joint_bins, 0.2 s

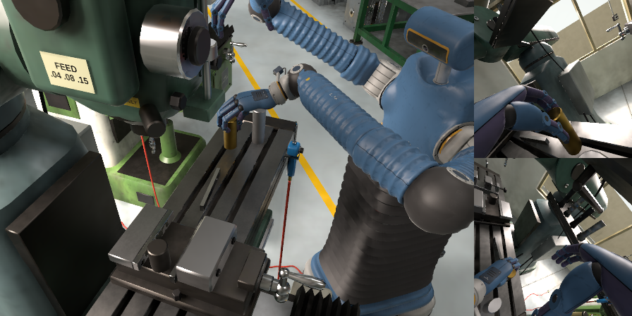R joints 124 30 -63 95 -96 113 -118, 627 -95 358, 0 0 -100, 100 0 0, 116, tips 15 -27 139, 23 111 142, 6 111 142, -11 111 137. L joints 124 32 -95 121 54 -80 106, 677 -43 103, 40 -24 -88, -91 -12 -38, 37, tips 12 -19 145, 25 -71 142, 6 -71 143, -10 -64 138. Torso joints 275. Camera 907 831 733, -21 -74 -64, -96 27 0

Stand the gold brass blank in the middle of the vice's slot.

128 128 128 128 128 128 128 255 128 128 128 128 128 128 128 128 128 128 128 128 134 132 132 121 137 125 120 48 129 127 128 128 128 128 128 128 128 128 128 128 128
